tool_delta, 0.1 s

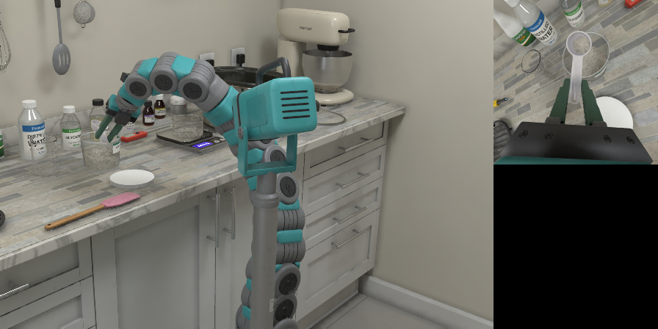R -372 518 1678, -53 75 39, 84 40 36, 22. Camera 1528, 1 33 94, 100 -2 0

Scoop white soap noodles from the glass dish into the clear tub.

R496487509508508524478
